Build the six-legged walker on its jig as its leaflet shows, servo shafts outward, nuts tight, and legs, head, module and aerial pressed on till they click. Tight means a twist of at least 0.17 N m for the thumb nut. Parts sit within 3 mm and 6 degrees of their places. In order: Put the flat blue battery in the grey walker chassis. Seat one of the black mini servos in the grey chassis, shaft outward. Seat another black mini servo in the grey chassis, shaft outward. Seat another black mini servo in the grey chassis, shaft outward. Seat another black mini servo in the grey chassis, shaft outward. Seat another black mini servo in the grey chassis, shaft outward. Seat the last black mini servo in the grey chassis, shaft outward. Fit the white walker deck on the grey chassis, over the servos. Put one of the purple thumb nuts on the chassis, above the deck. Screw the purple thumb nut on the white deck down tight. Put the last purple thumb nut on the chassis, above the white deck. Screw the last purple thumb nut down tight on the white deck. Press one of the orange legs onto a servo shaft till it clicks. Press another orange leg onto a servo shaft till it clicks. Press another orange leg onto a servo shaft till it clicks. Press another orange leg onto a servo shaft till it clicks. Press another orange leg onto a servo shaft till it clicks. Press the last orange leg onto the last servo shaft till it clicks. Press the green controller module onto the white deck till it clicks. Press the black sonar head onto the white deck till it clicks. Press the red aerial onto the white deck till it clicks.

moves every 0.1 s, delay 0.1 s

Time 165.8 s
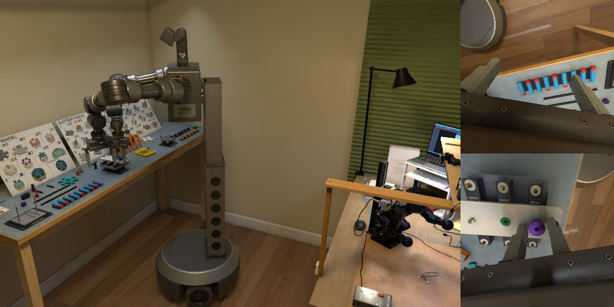C521 R342702755500600500600500496031e335602807 L346674670500600500421500439110e383577631

R500500500500439500500
R500500501500440500500e501492495
R501500501500440500500e500500500
R500499501500440500500
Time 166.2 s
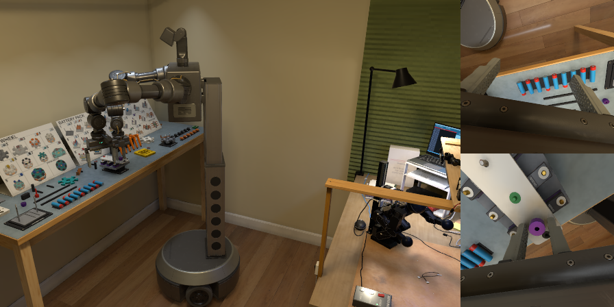C521 R342702755500600500569500573031e335597804 L346674670500600500421500439110e383577631

R500500500500441500500e500502501
R500499500500440500500e500502501
R500500500500440500500e500501500
R500500500500440500500e500501501
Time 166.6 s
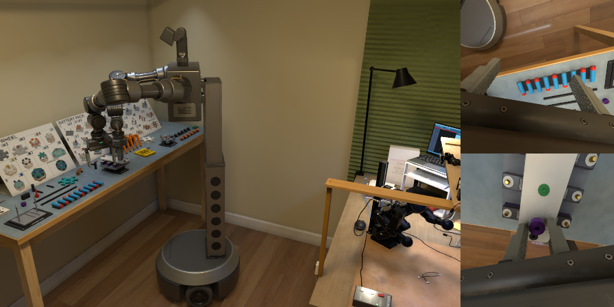C521 R342701755500600500481500598031e335597805 L346674670500600500421500439110e383577631

R500500500500440500500
R500500500499441500500e499501501
R500500500499440500500e499502502
R501500501500440500500e500501501
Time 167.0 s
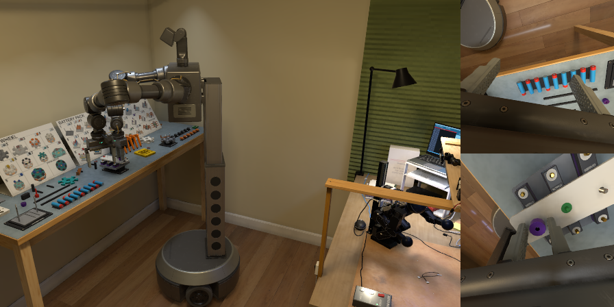C521 R342702755500600500420500560031e335597804 L346674670500600500421500439110e383577631

R500499501500440500500e500500501
R500500500500440500500
R500501500500439500500e500502501
R500499500500440500500e500500501
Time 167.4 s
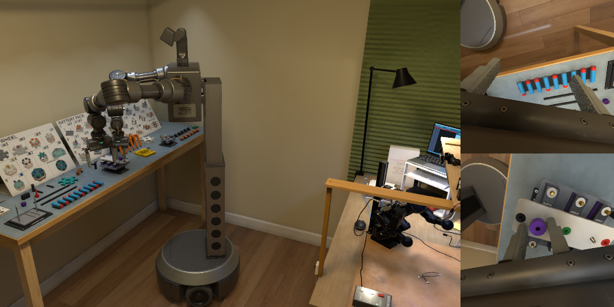C521 R342702755500600500402500480031e335597804 L346674670500600500421500439110e383578631

R500500501500440500500e500500500
R500500500500440500500e501495498
R500500500500440500500e500499498
R500500500500444500500
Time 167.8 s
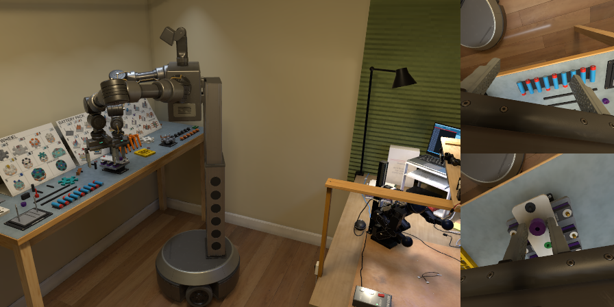C521 R342702755500600500460500408031e335596804 L346674670500600500421500439110e383578631

R500499500500464500500
R500499500500485500500
hold
hold
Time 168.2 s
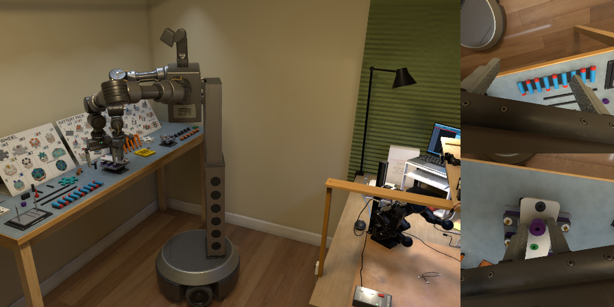C521 R342702755500600500492500400031e336595803 L346674670500600500421500439110e383578631

R500500500500500500468
hold
hold
hold
hold
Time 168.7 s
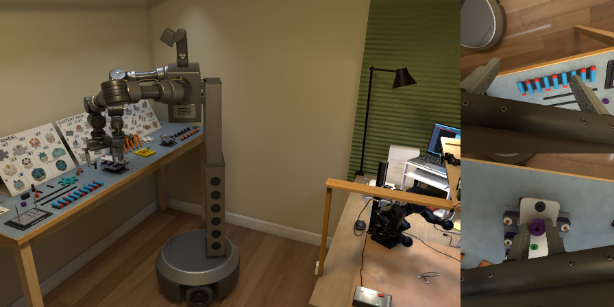C521 R342702755500600500492500400024e336595803 L346674670500600500421500439110e383578631

hold
R500500500500504500500
R500500500500524500500
R500500500500547500500
R500500500500559500500
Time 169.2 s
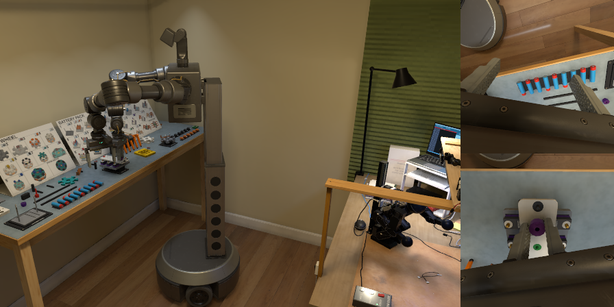C521 R342702755500600500471500404023e335596804 L346674670500600500421500439110e383578631

R500500500499561500500
R500500500499562500500
R501500500500561500500
R501500500500561500500
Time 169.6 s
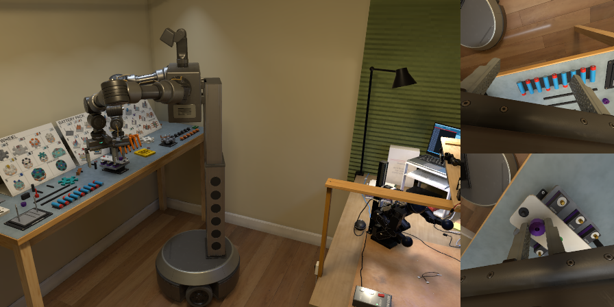C521 R342702755500600500405500470023e335604808 L346674670500600500421500439110e383578631

R501500500500561500500
R500500501500561500500e500505503
R500500501500562500500e500500500
R501500500500562500500e500498499
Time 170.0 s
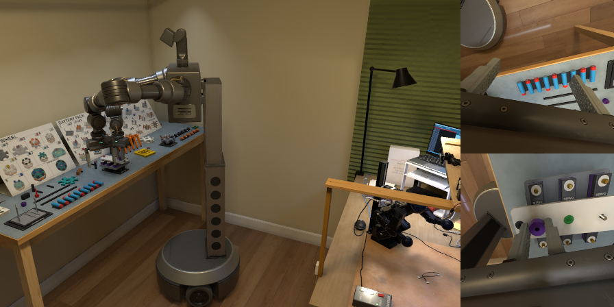C521 R342702755500600500410500544023e335608809 L346674670500600500421500439110e383578631

R501500500500562500500e500502500
R501500500500561500500e500501499
R501500500500561500500e500501500
R501500500500561500500e500499500
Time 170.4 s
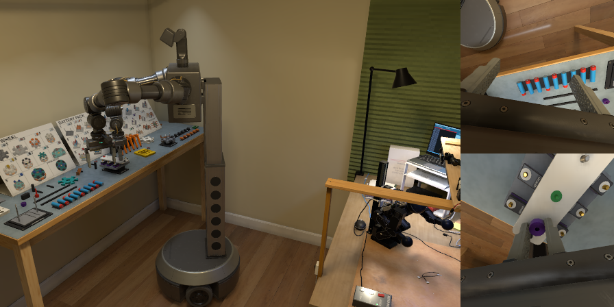C521 R342702755500600500475500597023e335608809 L346674670500600500421500439110e383578631

R501500500500562500500e500498499
R501500500500561500500e500500499
R501500500500561500500e500500499
R501500500500562500500e500501500
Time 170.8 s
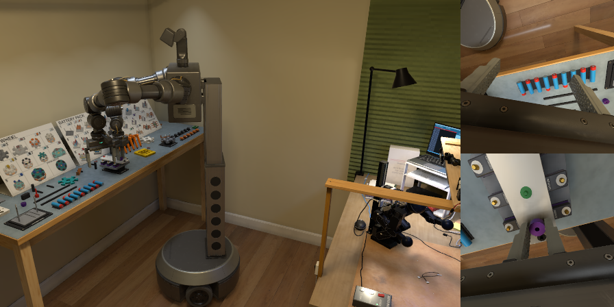C521 R342702755500600500566500575023e335608810 L346674670500600500421500439110e383578631

R501500500500562500500e500498498
R501500500500562500500
R500500500500562500500e500499500
R500500500500561500500
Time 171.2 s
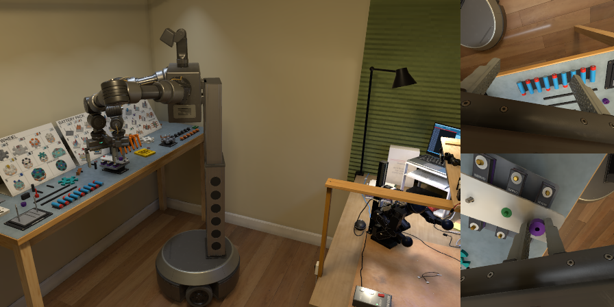C521 R342702755500600500600500498023e335608810 L346674670500600500421500439110e383578631

R500500500500561500500e500498499
R501500500500561500500e500501501
R500500500500558500500
R500500500500538500500
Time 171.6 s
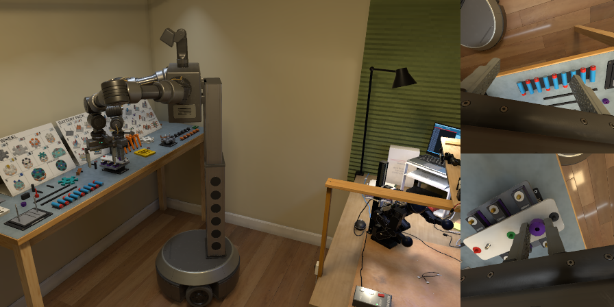C521 R342702755500600500571500430023e335608809 L346674670500600500421500439110e383578631

hold
hold
hold
R500500500500494500510
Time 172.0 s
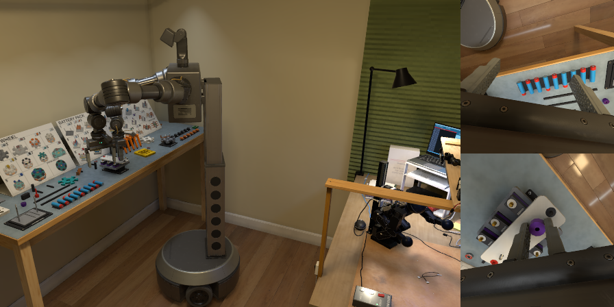C521 R342702755500600500554500416023e335610810 L346674670500600500421500439110e383578631

R500500500500486500508
R500500500500468500500
R500500500500450500500e499485495
R501500501500441500500
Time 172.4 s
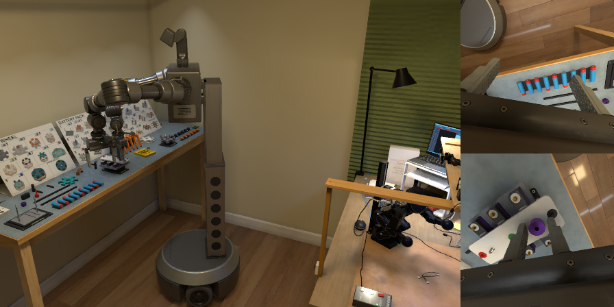C521 R342702755500600500577500436031e335609810 L346674670500600500421500439110e383578631

R501500501500439500500
R501500500500439500500e500484494
R501500501500439500500
R500500501500439500500
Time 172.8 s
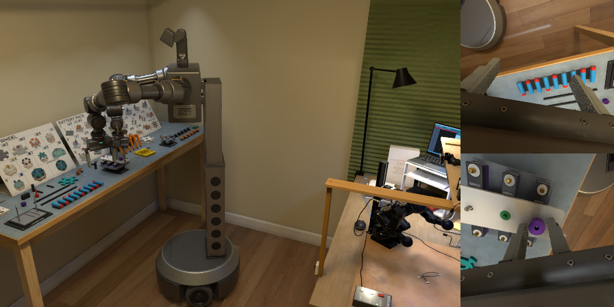C521 R342702755500600500596500527031e335601807 L346674670500600500421500439110e383578631

R500499500500440500500
R500499500500439500500e501492494
R500500500500439500500e501498498
R499500500500440500500e500501499
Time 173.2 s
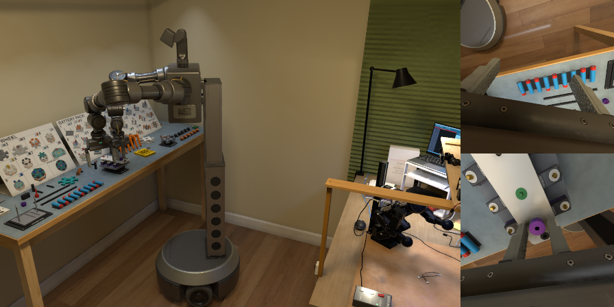C521 R342702755500600500552500586031e335597805 L346674670500600500421500439110e383578631

R500500500500439501500e500502501
R501501501500439500500
R500498500500439500500e500498499
R500500500500439500500e500502500
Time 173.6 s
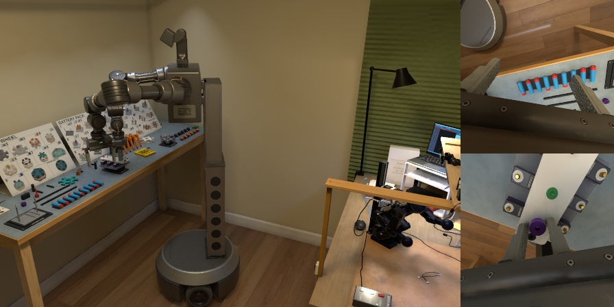C521 R342702755500600500469500595031e335597804 L346674670500600500421500439110e383578631

R500500500500439500500
R499500501499439500500e499500501
R500500501500439500500e500500502
R501500500500440500500e500501501
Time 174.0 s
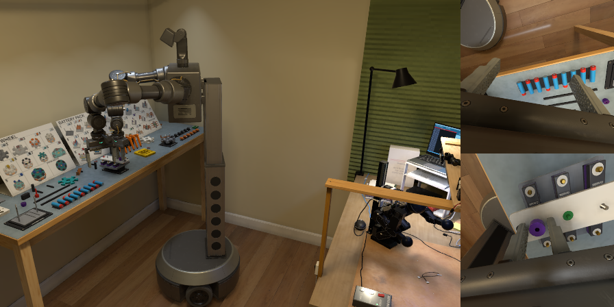C521 R342702755500600500408500539031e335597804 L346674670500600500421500439110e383578631

R500500500500439500500e500502500
R501501500500439500500e500501501
R500499500500443500500e499503502
R500499500500463500500
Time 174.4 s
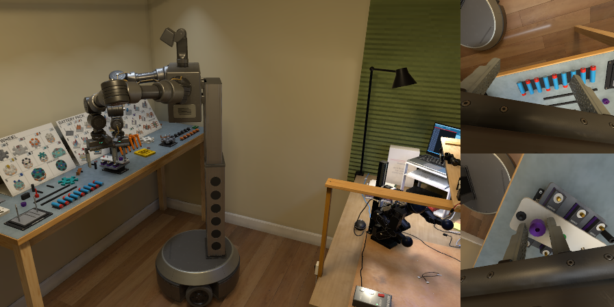C521 R342702755500600500410500456031e335597804 L346674670500600500421500439110e383578631

R500500501500485500500
hold
hold
R500500500500500500468
hold
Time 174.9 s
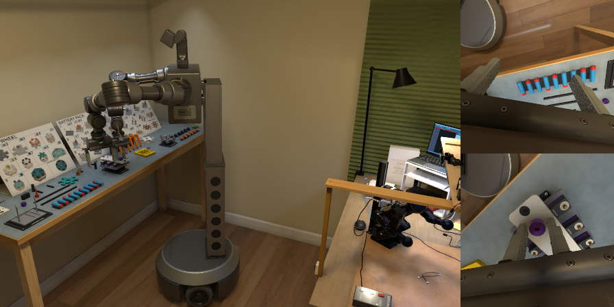C521 R342702755500600500422500437031e335598805 L346674670500600500421500439110e384578630

hold
hold
R500500500500504500500
R500500500500525500500
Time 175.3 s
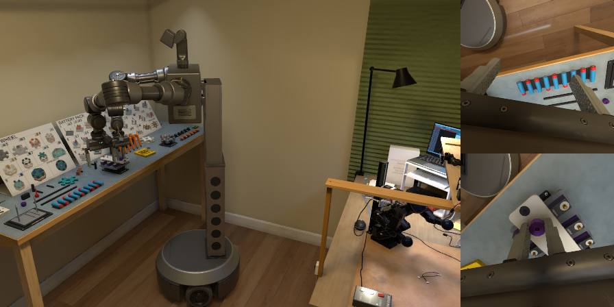C521 R342702755500600500422500437023e335598805 L346674670500600500421500439110e384578631

R500500500500548500500
R500500500500560500500
R500500500500563500500
R500500500499562500500
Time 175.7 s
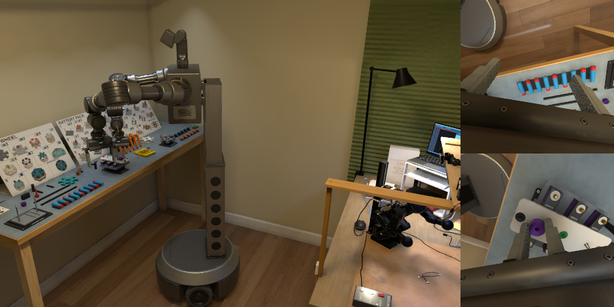C521 R342702755500600500400500497023e335604807 L346674670500600500421500439110e384578631

R501500501499562500500
R501500500500562500500e500506504
R501501500500562500500e500501501
R501501500500563500500e500498499
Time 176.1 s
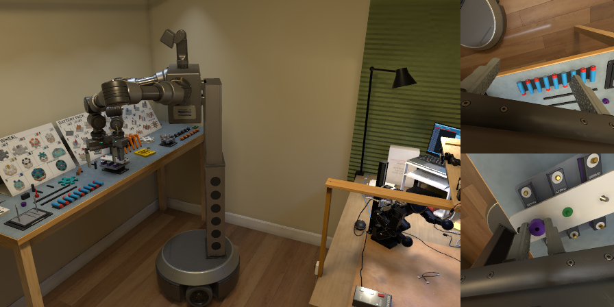C521 R342702755500600500426500567023e335608809 L346674670500600500421500439110e384578630

R501501500500562500500
R501501500500563500500e500499501
R501501500500562500500
R501501500500563500500e500498501
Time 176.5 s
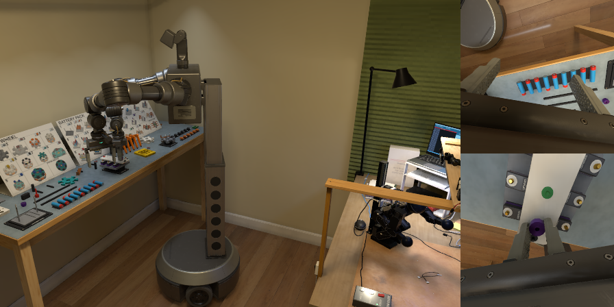C521 R342702755500600500504500600023e335608809 L346674670500600500421500439110e384579631

R501501500499563500500e500501500
R501501500499563500500e500499499
R501501500499563500500e500502501
R501501500500563500500e500500500
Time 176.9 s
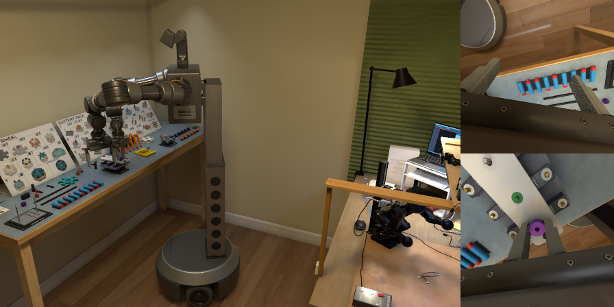C521 R342702755500600500580500560023e335608809 L346674670500600500421500439110e383578631

R501501500500561500500e500500500
R500500500500493500500e500500500
hold
R500500501500477500500
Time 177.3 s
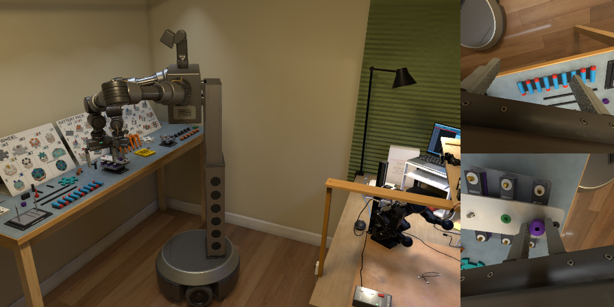C521 R342702755500600500600500507024e335608809 L346674670500600500421500439110e384578631

hold
hold
R500499501500494500510
R500499501500485500500
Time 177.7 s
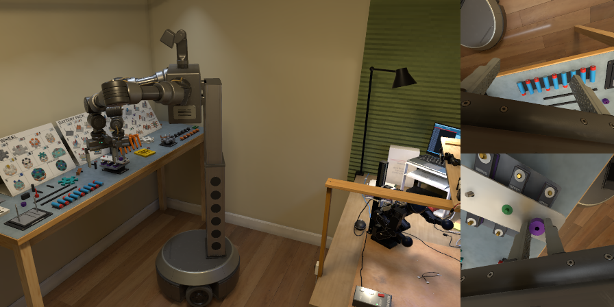C521 R342702755500600500596500527022e335608809 L346674670500600500421500439110e384578630

R500498501500467500500
R500498500500454500500
R500498499500464500500
hold
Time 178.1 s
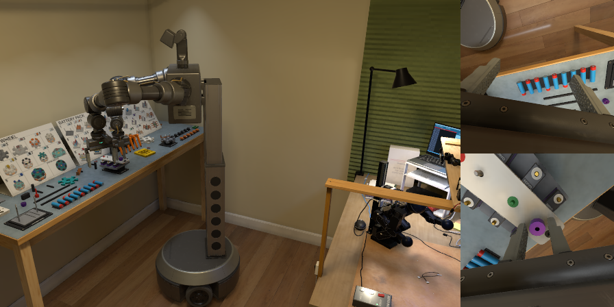C521 R342701755500600500578500563032e334605808 L346674670500600500421500439110e384578631

R500500500
hold
hold
hold
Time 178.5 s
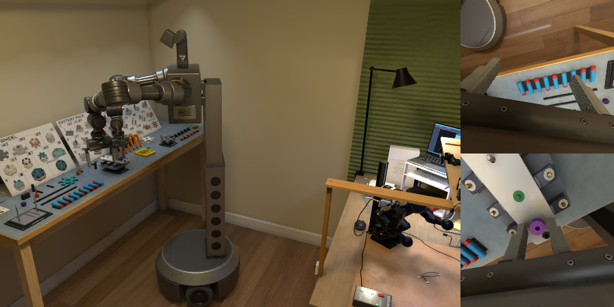C521 R342701755500600500569500573032e334604808 L346674670500600500421500439110e383578631

R500500500500500500468
hold
hold
hold
hold
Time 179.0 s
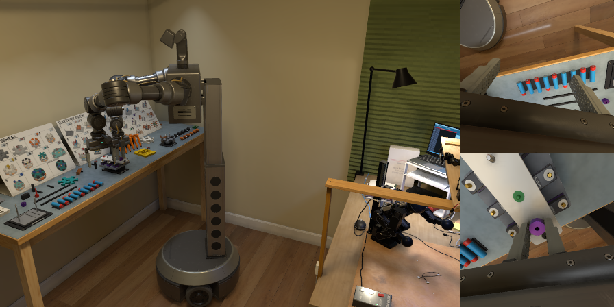C521 R342702755500600500569500573023e334604808 L346674670500600500421500439110e383578631

hold
R500499500500511500500
R500500500500531500500
R500500501500548500500e500510505
R501500501500554500500e500506504
